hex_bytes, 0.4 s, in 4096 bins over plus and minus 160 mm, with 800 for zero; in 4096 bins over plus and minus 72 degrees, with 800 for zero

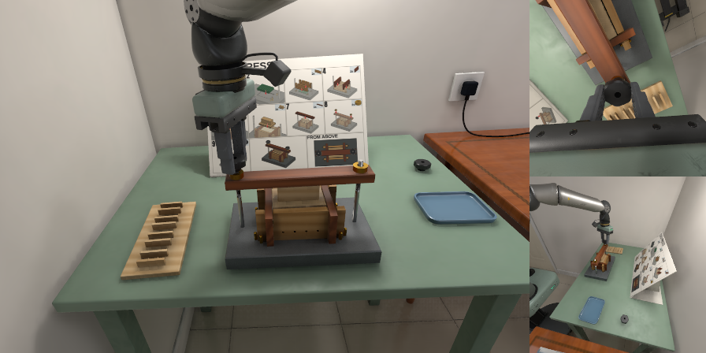R -64 223 444, 0 100 0, -37 0 -93, 35. Base. Camera 1156, -3 50 87, 100 6 0

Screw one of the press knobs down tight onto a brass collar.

7F07FB8007FE7FD808831800800800
